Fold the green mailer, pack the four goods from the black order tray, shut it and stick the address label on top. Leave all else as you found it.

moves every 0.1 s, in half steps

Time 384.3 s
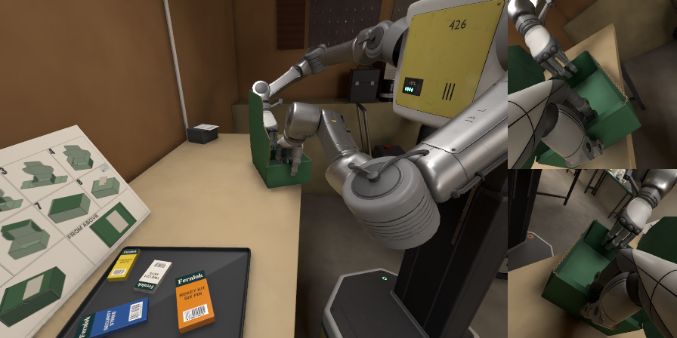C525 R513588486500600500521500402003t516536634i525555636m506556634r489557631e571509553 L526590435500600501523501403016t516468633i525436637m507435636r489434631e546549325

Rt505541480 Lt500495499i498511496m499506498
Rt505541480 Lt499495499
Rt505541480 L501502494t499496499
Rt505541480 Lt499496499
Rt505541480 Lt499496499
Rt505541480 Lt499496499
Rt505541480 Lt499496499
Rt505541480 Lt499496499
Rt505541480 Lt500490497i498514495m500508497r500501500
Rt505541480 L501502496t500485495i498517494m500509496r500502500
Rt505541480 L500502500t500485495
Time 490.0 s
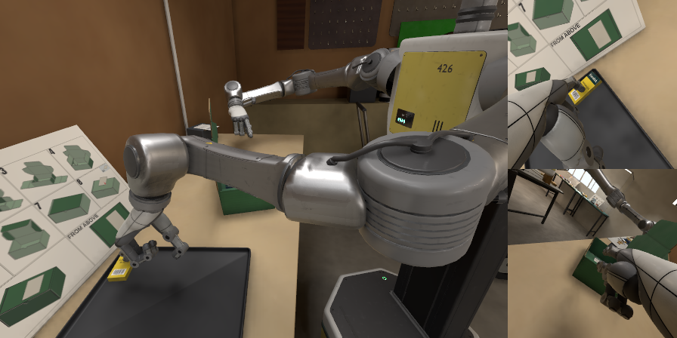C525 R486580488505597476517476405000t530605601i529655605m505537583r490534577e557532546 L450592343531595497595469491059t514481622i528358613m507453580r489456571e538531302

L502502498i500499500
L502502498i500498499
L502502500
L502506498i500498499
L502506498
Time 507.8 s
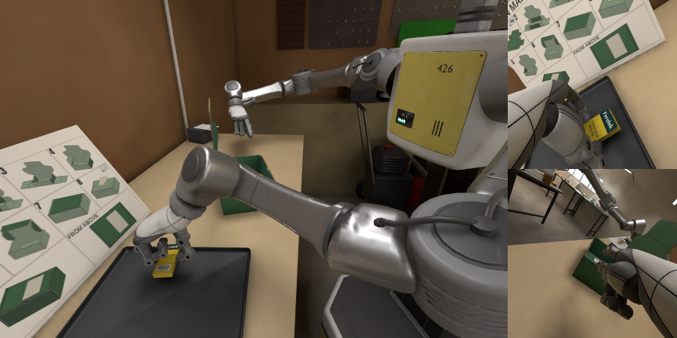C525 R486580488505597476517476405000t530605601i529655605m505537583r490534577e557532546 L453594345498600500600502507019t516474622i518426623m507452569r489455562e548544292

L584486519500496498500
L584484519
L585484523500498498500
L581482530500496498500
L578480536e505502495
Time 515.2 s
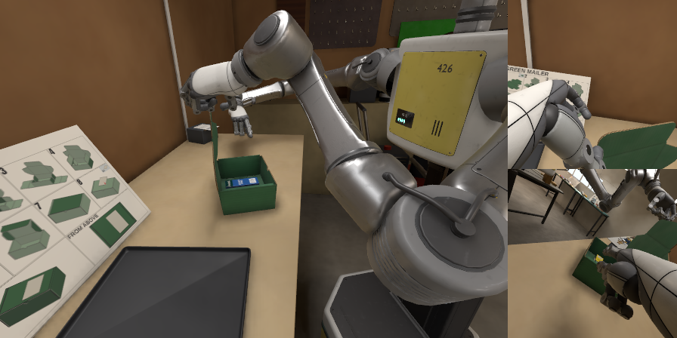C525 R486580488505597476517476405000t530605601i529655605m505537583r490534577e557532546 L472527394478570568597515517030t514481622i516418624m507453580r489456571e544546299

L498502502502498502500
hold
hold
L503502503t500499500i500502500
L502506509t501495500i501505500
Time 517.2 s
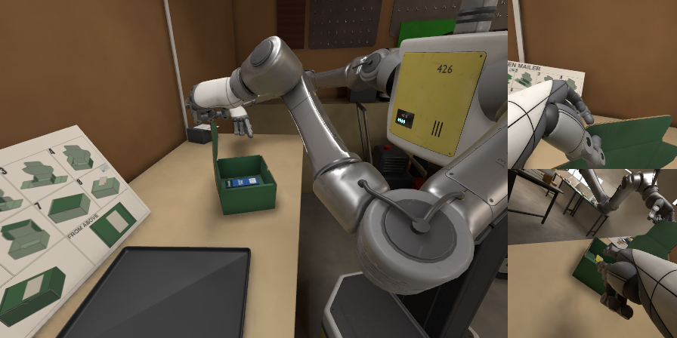C525 R486580488505597476517476405000t530605601i529655605m505537583r490534577e557532546 L470534403476569568597516518008t517466623i518431624m506453580r489456571e542551307

Lt501494500i500505500
Lt501494500i501506500
Lt501494500i501506500
Lt501494500i501506500
Lt501494500i500506500
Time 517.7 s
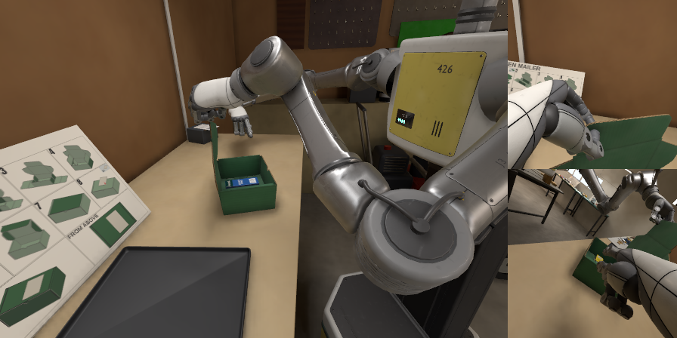C525 R486580488505597476517476405000t530605601i529655605m505537583r490534577e557532546 L470534403476569568597516518000t518457623i519439624m506453580r489456571e542551306

Li500506500
Lt500496498i500504497
L502500498t501489495i502511493m500500497r500500497
Lt502482491i504517489
Lt502481490i504518488m500500496r500500497
Lt502480490i504519488m500500497r500500497
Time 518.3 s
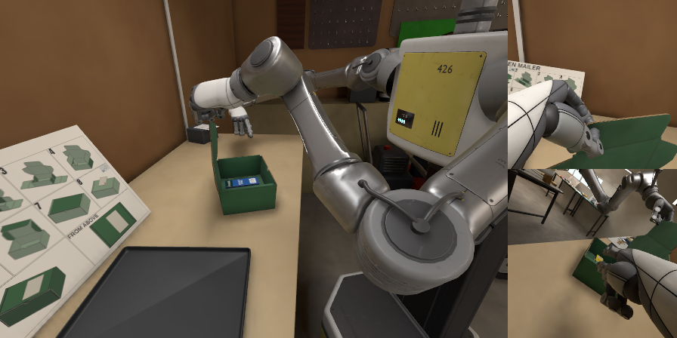C525 R486580488505597476517476405000t530605601i529655605m505537583r490534577e557532546 L470534403476569568597516518000t519456622i519441624m507453577r489456568e542551306

Lt502480490i504518489m500500497r500500497
Lt502480490m500500497r500500497
Lt502480490m500500497r500499497
Lt502480490m500500497r500499497
Lt502480490m500500497r500499497
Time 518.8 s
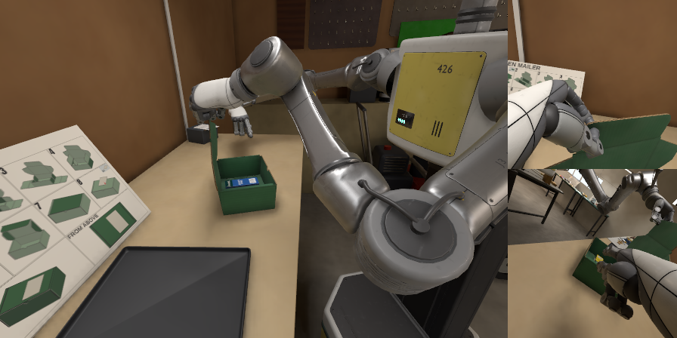C525 R486580488505597476517476405000t530605601i529655605m505537583r490534577e557532546 L470534403477569568597516518000t519456622i519441624m507453573r489456564e542551306

Lt502480490m500500497r500499497
Lt502480490m500499497
Lt502480490r500499499
L509498498499500504500t502480490
L513500499498500508500t502480490m500499499
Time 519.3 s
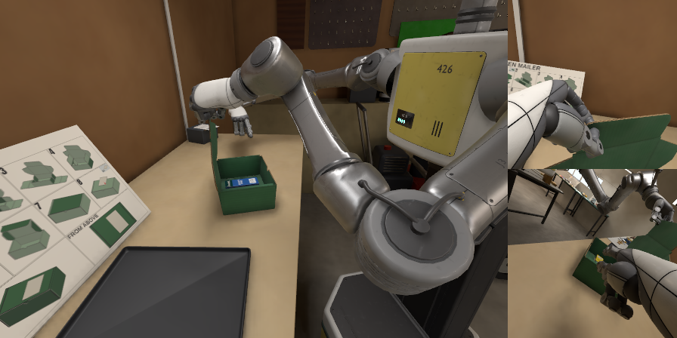C525 R486580488505597476517476405000t530605601i529655605m505537583r490534577e557532546 L471534403476570568597516517000t519456622i519441624m507452568r489454560e543552306

L514502501499500514500t502480490
L512502501498500520500t502480490
L512504501497500524500t502480490e515524497
L512506501496500526500t502480490
L514510501496500526500t502480490
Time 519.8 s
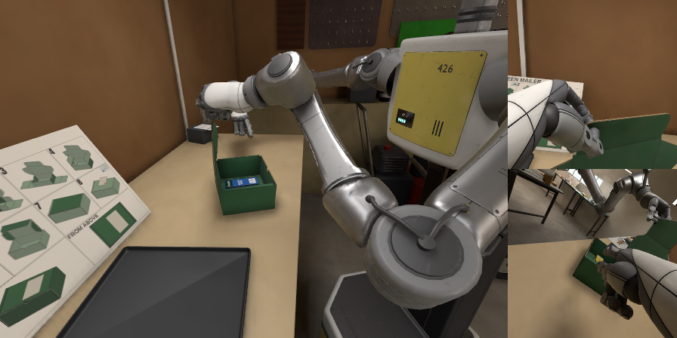C525 R486580488505597476517476405000t530605601i529655605m505537583r490534577e557532546 L473534403465567566593532517000t519455622i519441624m507451568r489454560e546557305

L512512501496500526500t502480491
L510514500494500525500t502481491
L508516500494500525500t502481491
L506518501496500526500t501481491
L506522501496500526500t501482491
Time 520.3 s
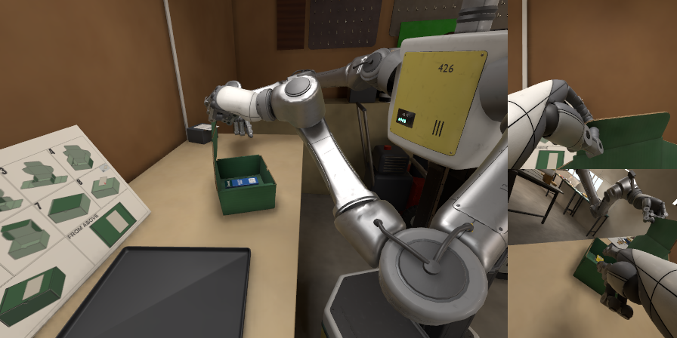C525 R487580488505597476517476405000t530605601i529655605m505537583r490534577e557532546 L475535404450560563583554515000t519455622i519440624m507451567r489454560e552567306

L506522501497500522500t501482491e526538504
L504518501498500520500t501482491
L502514500497500516500t501482491
L502512500498500510500t501482491
L502508500t501482492
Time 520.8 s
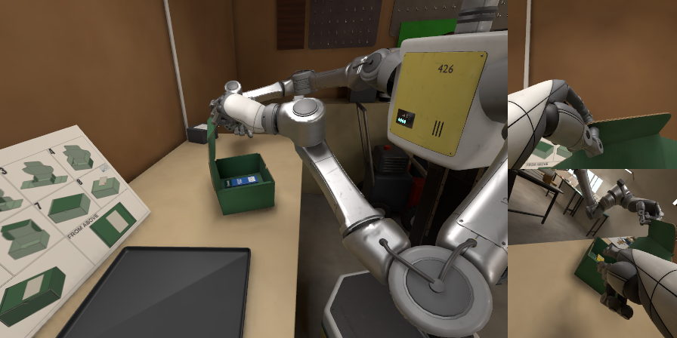C525 R486580488505597476517476405000t530605601i529655605m505537583r490534577e557532546 L476538404440552561572568513000t519454622i519441623m507451567r489454560e557573307

L500506500500500502500t501482492
Lt501482491
Lt501482491
L500506500t501482491
L506508501501500506500t501482491
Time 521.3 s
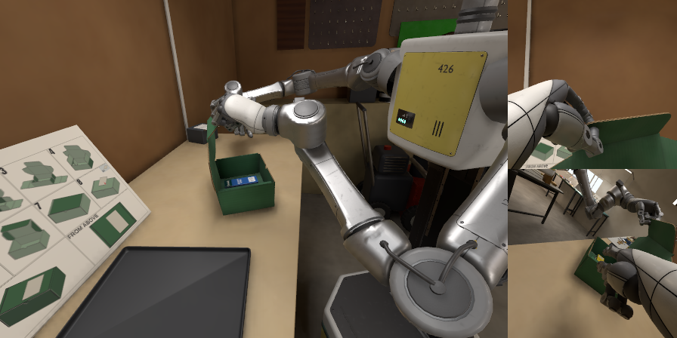C525 R486580488505597476517476405000t530605601i529655605m505537583r490534577e557532546 L476539404439551561571569513000t519454622i519441623m507451567r489454560e557574307

L512512503499500512500t501482491
L518516504497500516500t501482491
L521520505498500520500t501482491
L522522503497500524500t501482491
L518526502496500526500t501482491e546548516
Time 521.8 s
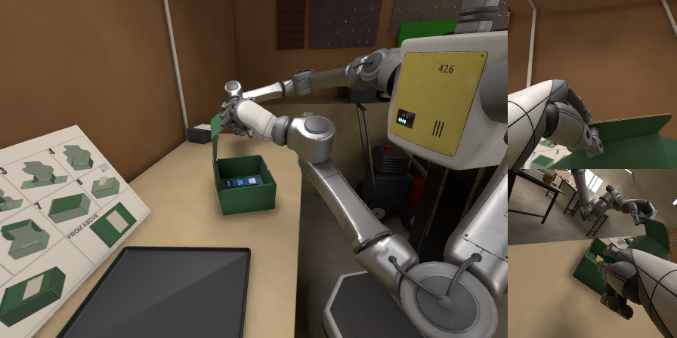C525 R487579488505597476517476405000t530605601i529655605m505537583r490534577e557532546 L481541404431541560558581511000t519454622i519441623m507451567r489454560e565584310

L514526503496500526500t501482491
L510526500496502526500t501482491
L506524499496502526500t501482491
L502522500496500526500t501482491
L500518498497500522500t500482491e553550563
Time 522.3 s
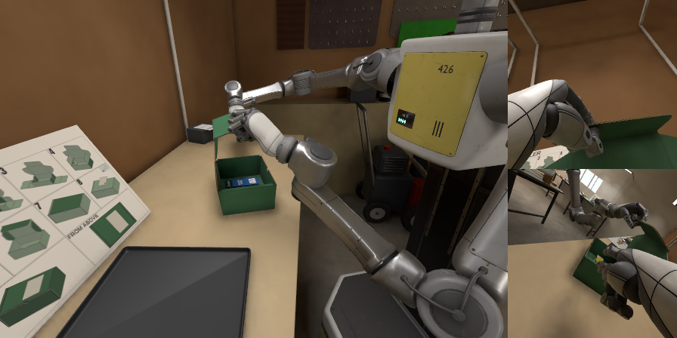C525 R486580488505597476517476405000t530605601i529655605m505537583r490534577e557533546 L483545405422525558535593507000t519454622i519440623m507451567r489454560e579597319

L500516498499500514500t500482491e542536552
L505508497499502514500t500482491e531522538
L502510498497502512500t500482491e518512520
L496522501495500511500t500483491e476476452
L496524499496500518500t500483491
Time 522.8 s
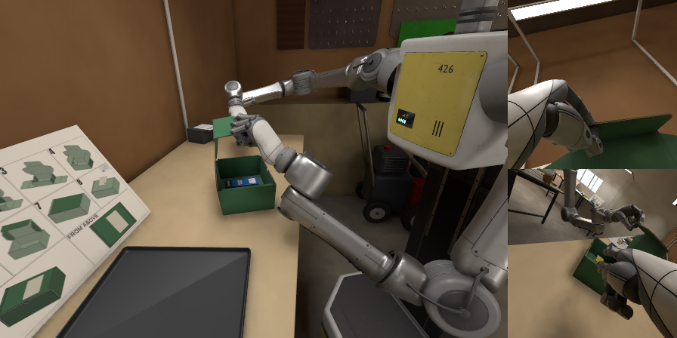C525 R487580488505597476517476405000t530605601i529655605m505537583r490534577e556533546 L483547405419515557521598504000t519454622i519440624m507451567r489454560e584601323

L495522497495502521500t500483491
L497518497495502521500t500482491
L498514498497502516500t500482491
L498512498497502512500t500482491
Lt500482491
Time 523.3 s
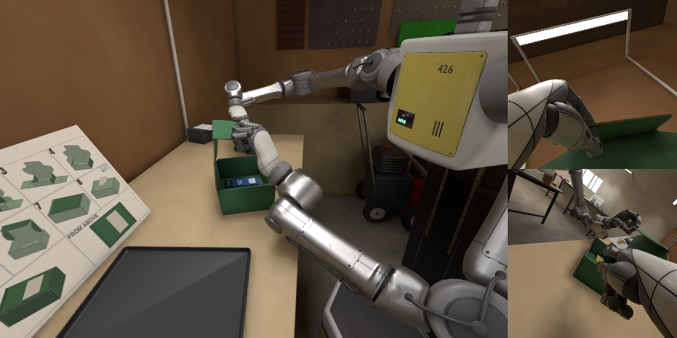C525 R486580488505597476517476405000t530605601i529655605m505537583r490534577e557533546 L483549405418502557504600502000t519454622i519440624m507451567r489454560e573588307

Lt500482491i504520488
Lt500482491
Lt500482490
Lt500483490
L500500500499500494500t500483491
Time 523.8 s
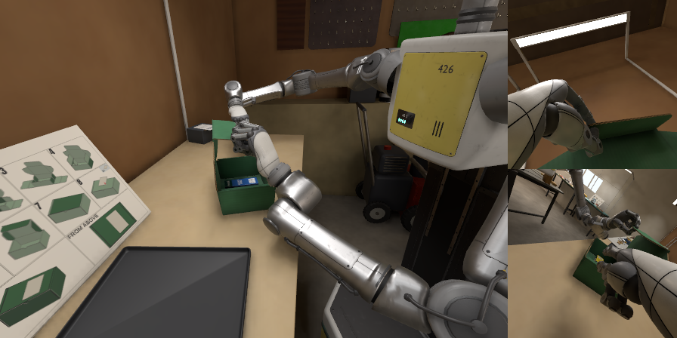C525 R486580488505597476517476405000t530605601i529655605m505537583r490534577e557533546 L482550405418502557503600501000t519454622i520440624m507451567r489454560e573588306

L498494500501500488500t500483491
L498488500502500480500t500483491
L498484500504500474500t500483491
L500484500504500474500t500483491
L504480499506500481500t500483491e541550581
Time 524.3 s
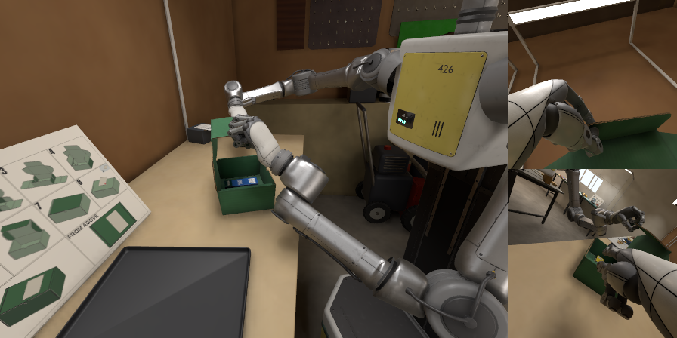C525 R486580488505597476517476405000t530605601i529655605m505537583r490534577e557533546 L482546405420515558521598504000t519454622i520440624m507451567r489454560e580597317

L507478497508500483500t500483491e493500511
L499482496505500477500t500483491e454458451
L492488492503498470500t500482492
L495486495503498468500t500482492e449452464
L496484499503498468500t499483491
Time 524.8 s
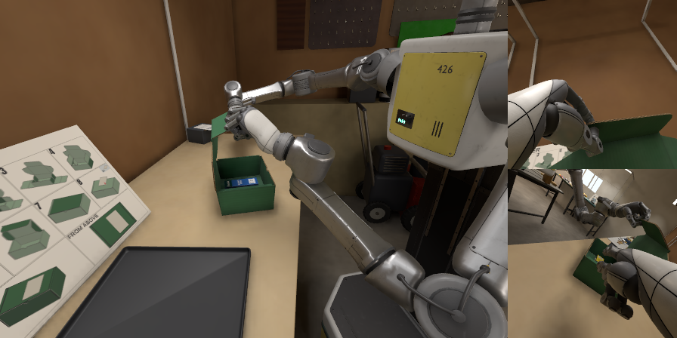C525 R486580488505597476517476405000t530605601i529655605m505537583r490534577e557533546 L481543404426531559544589508000t519454622i520441624m507451567r489454560e572590311

L496482499505498468500t499483491
L494482499505498468500t499483491
L495482497503500470500t499483491
L495484497502500472500t499483491e459448483
L497486497503500478500t499482491
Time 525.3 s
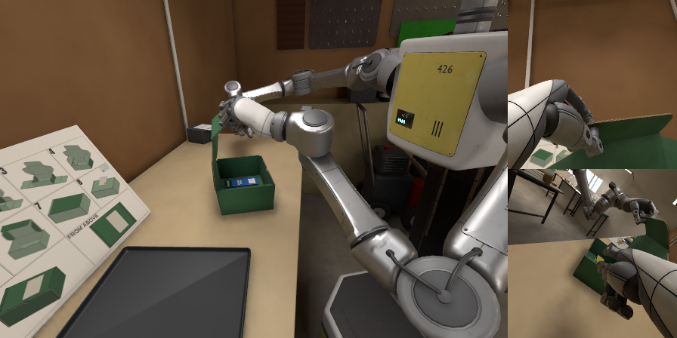C525 R486580488505597476517476405000t530605601i529655605m505537583r490534577e557532546 L480539404436547561567574512000t519454622i520441623m507451567r489454560e560577306

L497488497502500484500t499482491
Lt499482491
L502494498500500498500t499482491
Lt499482491
Lt499482491
Lt500483492i503518490
Lt499492497i501509496
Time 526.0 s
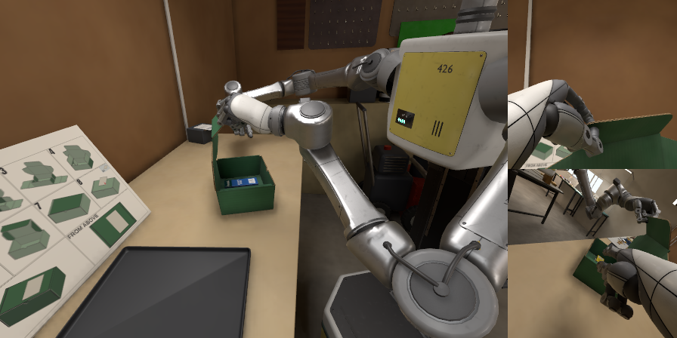C525 R486580488505597476517476405000t530605601i529655605m505537583r490534577e557532546 L479539404439550561571570513000t519454622i520441624m507451567r489454560e558573305

Lt500500499i500501500
Lt500501500i500499500
L502498498
Lt500500499i500499499
Lt500501499i500499499
Lt499506499i500495499m500500501r500500501
Lt498511500i499491500m500501506r500502505
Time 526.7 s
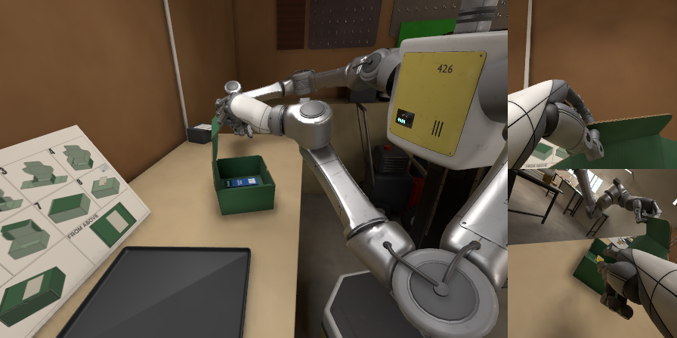C525 R486580488505597476517476405000t530605601i529655605m505537583r490534577e557532546 L479538404439550561570570513000t518460621i519436623m507451568r489454561e558573305

Lt498512500i498490500m500502508r500503507
Lt498511501i498490501m500502508r500502507
Lt498510501i498490500m500500506r500500505
Lt498510500i499490500m500500504r500500503
Lt499507500i500494500r500500502
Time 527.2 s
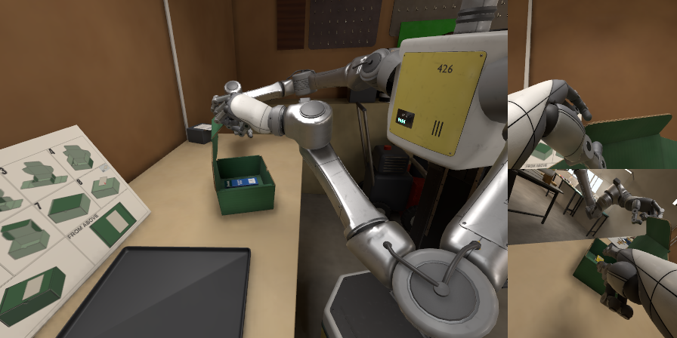C525 R486580488505597476517476405000t530605601i529655605m505537583r490534577e557532546 L479538404439550561570570513023t515476622i517421624m507453579r489456570e558573305

Li500498500m500500501
Lm500500501r500500501
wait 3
L508494494
L513490489
L518486482
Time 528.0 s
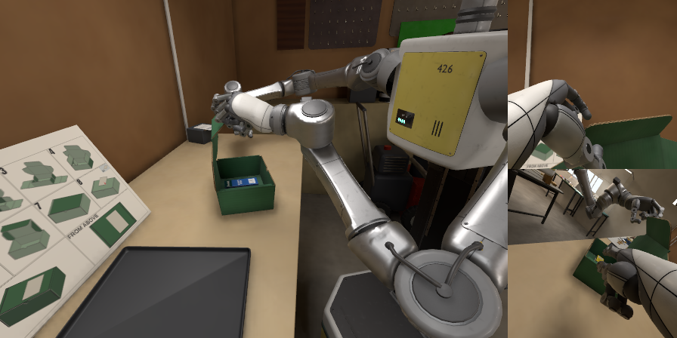C525 R486580488505597476517476405000t530605601i529655605m505537583r490534577e557532546 L480538404439550561570570513027t515479622i517419624m507453580r489457571e558573304

L527480473
L526480465499502496500
L521484462498506491500e506462448
L515486458499510487500
L514486456499512485500
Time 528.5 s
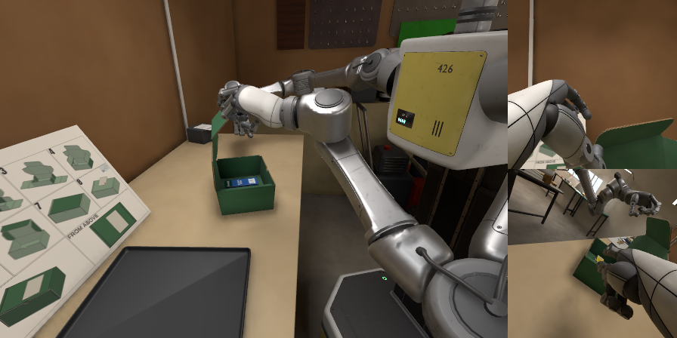C525 R486580488505597476517476405000t530605601i529655605m505537583r490534577e557532546 L486534395445554563575566509027t515480622i517419624m507453580r489457571e561566293

L514488464498510489500
L511490478497506493500
L507494489499502496500
L503496495
L503498497
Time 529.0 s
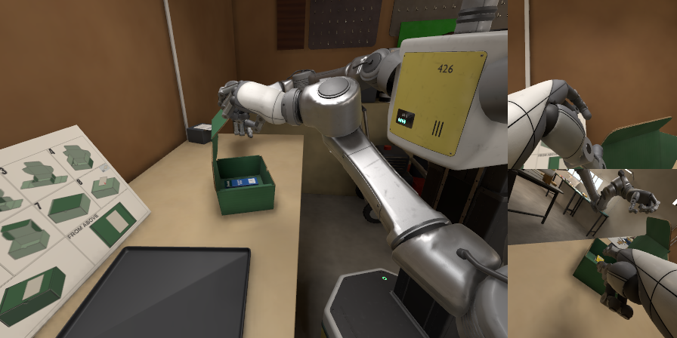C525 R486580488505597476517476405000t530605601i529655605m505537583r490534577e557532546 L488532389451558565579561505027t515480622i517419624m507453580r489457571e563559285

hold
hold
Lt500501501i500498502m500500501
Lt498506507i501491508m499498514r500501506
Lt496517512i503479512m498484538r499497530
Lt495524509i504475507m499451549r498467555
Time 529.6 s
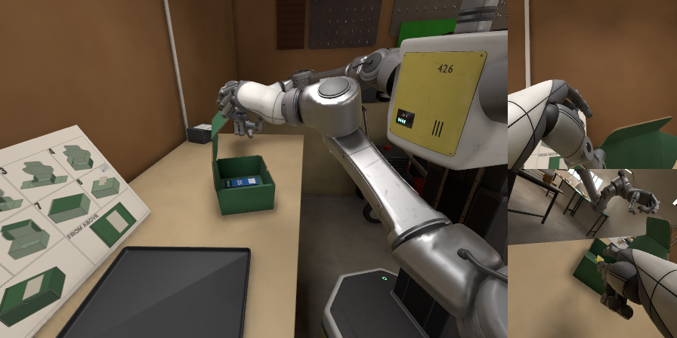C525 R486580488505597476517476405000t530605601i529655605m505537583r490534577e557532546 L488532389451558565579561505036t514484627i517411630m506453590r489458576e563559285

Lt496522503i506481502m501440536r498436549
Lt498513499i506491500m502454514r500438525
Lt499506499m501479502r502469505
Lr501487498
hold
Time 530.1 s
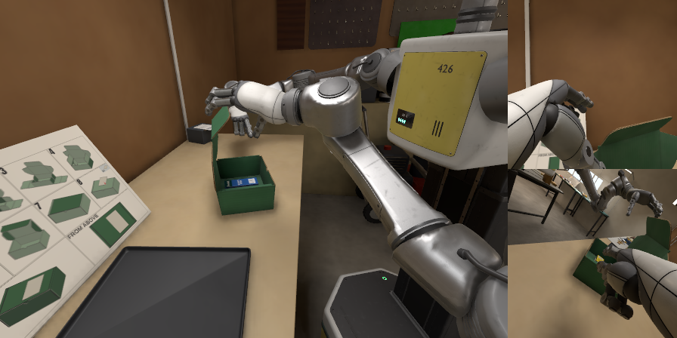C525 R486580488505597476517476405000t530605601i529655605m505537583r490534577e557532546 L488532389451558565579561505104t509510633i525389635m506388636r489391633e563559285

Rt499497504i500498503m500500501
Rt494474521i499488512m500504514r500500507
Rt487438535i498476521m500523538r499511531
Rt482405528i497469522m501551547r498539550
Rt485417511i497471517m501562533r496563543
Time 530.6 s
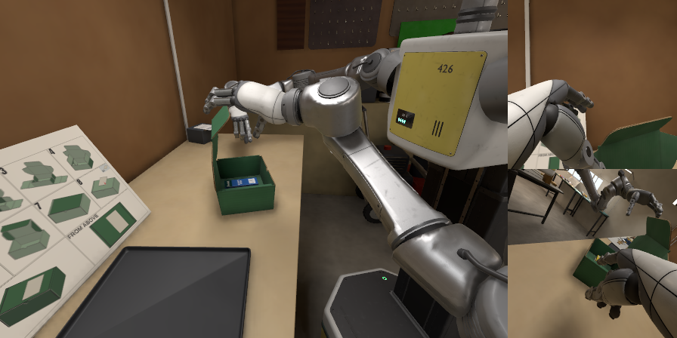C525 R486580488505597476517476405035t517545636i527631626m505561623r488547612e557532546 L488532389451558565579561505104t509510633i525389635m506388636r488387631e563559285

Ri498481509m501543513r498558521
Rt497476495m501525501r502534503
Rm500513500r502518498
Rr502511498
R498494500500502498500t500503500i500496500m500493500r501498499 L501500496500502498500t501495500i500502500m500502499r500504500
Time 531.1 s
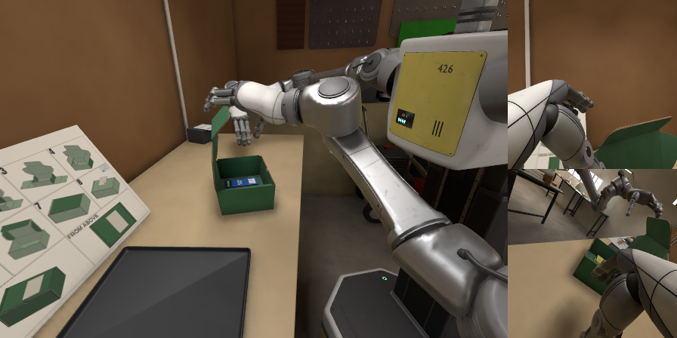C525 R486580488505597476517476405104t509491633i525612635m506612635r488611631e557532546 L488532389451558565579561505104t509510633i525389635m506388636r488387631e563559285

R492486500500506492500t501508501i500493501m500488500r500490500 L496502489499506494500t501491501i500505500m500506499r500508500
R486480499499512487500t502510501i500491500m500489500r500488500 L491504477498508489500t502490501i500507500m500509500r500510500
R480476500500516482500t502510500i500490500m500496500r500495500 L488506471499512487500t501495500i500505498m500510500r500510500
R475472501500518480500t501503500i500496500m500496500r500496500 L487506466499514485500t501496500m500505500
R471468502501520478500t501503500i500497500 L482508461500514482500t501496500i500500499m500505500r500504500
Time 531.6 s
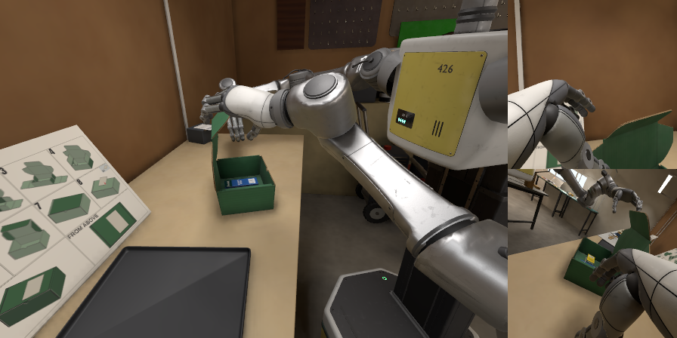C525 R482574488515596475503474403079t511503634i525599636m506599635r489599631e552532543 L485534384464563569585553497083t510499634i525400635m506399635r488401631e565550277

R471468502501520476500t500506500i500497500 L480508461498516481500t501496500i500503500m500504500
R471468502499520475500t500500499i501500500 L482510463498516481500t500496500i500504500m500501500e509414461
R470470504499522475500t499500500i501500500 L481512465498516481500t500487500i500510500m500503500
R470468504501522476500i500499500 L481512467498516481500t500499500i500501500m500501500
R471468502501522476500 L479514473498514481500t500503500
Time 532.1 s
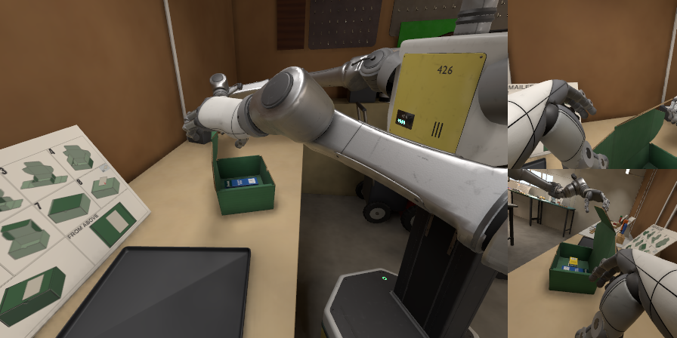C525 R474567489531590470480476405076t511505634i525598636m506597635r489597631e543530538 L481538376484568572591538484068t512489634i525407635m506403635r488402631e568527268

R470468497501522476500 L475522484498514481500
R467472484501520476500 L470526495498516481500
R459476464499520475500 L468528497498514481500
R454478451499522477500 L466530495496512481500
R455476447501522478500 L468530495496514481500e454504539
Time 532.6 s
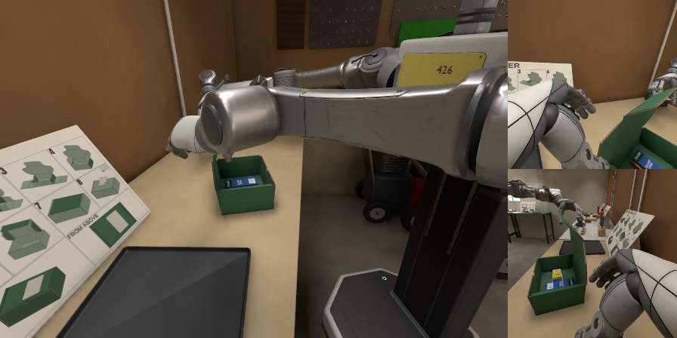C525 R464559484546581463456484411075t511505634i525597636m506597635r489597631e533529529 L474545373507569572593521471075t511494634i525404635m506403635r488402631e560508273

R456476447501522476500 L474528498498516481500
R455478447501522476500 L475528501498516481500
R465486447500520480500 L478528507498516483500
R487502446500516482500 L484526515497514485500
R505510452499514485500 L491522521499510487500
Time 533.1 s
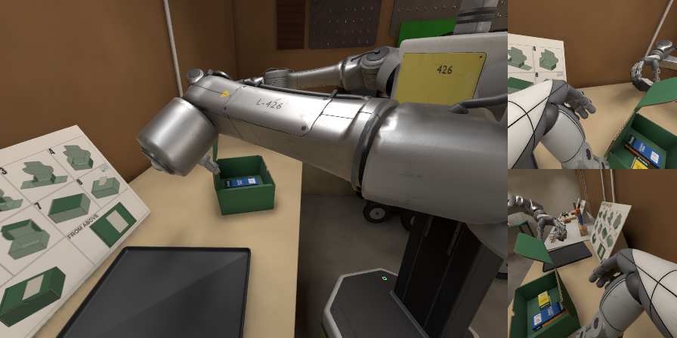C525 R453555467555569453437498422075t511505634i525597636m506597635r489597631e524528518 L466554374531567568590503456075t511494634i525404635m506403635r488402631e549518283

R510508463500510490500 L497514522498506491500
R510504476499508494500 L503508515499504496500
L503502505
hold
L502498498500500500500
